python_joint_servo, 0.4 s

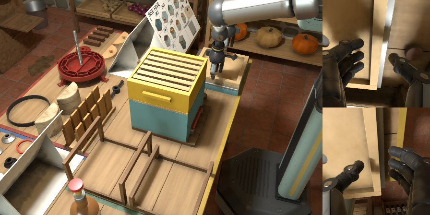R joints 72 57 -124 101 -46 -20 -134, 372 -366 103, -2 -6 -100, -9 -99 6, 41, tips 0 -30 145, 23 29 146, 0 29 147, -23 29 147. L joints 68 -11 -120 68 -56 -11 76, 396 -121 97, 0 -6 -100, 9 99 -6, 42, tips 0 30 145, 23 -29 146, 0 -29 146, -23 -29 147. Torso joints 941. Base. Camera 285 1189 1084, 21 -69 -69, -96 -28 -1
right.servo_j([1.260, 0.998, -2.156, 1.770, -0.809, -0.351, -2.347])
right.gripper.move(0.041)
right.move_thumb(0.000, -0.030, 0.145)
right.move_index(0.023, 0.029, 0.146)
right.move_middle(0.000, 0.029, 0.147)
right.move_ring(-0.023, 0.029, 0.147)
left.servo_j([1.182, -0.200, -2.089, 1.192, -0.972, -0.193, 1.333])
left.gripper.move(0.042)
left.move_thumb(0.000, 0.030, 0.145)
left.move_index(0.023, -0.029, 0.146)
left.move_middle(0.000, -0.029, 0.146)
left.move_ring(-0.023, -0.029, 0.147)
torso.move(0.941)
base.move(0.000, 0.000, 0.000)

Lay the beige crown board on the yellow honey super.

right.servo_j([1.198, 0.957, -2.164, 1.695, -0.732, -0.349, -2.378])
right.gripper.move(0.027)
right.move_thumb(0.000, -0.022, 0.145)
right.move_index(0.023, 0.021, 0.146)
right.move_middle(0.000, 0.019, 0.147)
right.move_ring(-0.023, 0.021, 0.147)
left.servo_j([1.099, -0.199, -2.071, 1.101, -0.947, -0.228, 1.241])
left.gripper.move(0.027)
left.move_thumb(0.000, 0.022, 0.145)
left.move_index(0.023, -0.021, 0.146)
left.move_middle(0.000, -0.021, 0.146)
left.move_ring(-0.023, -0.021, 0.147)
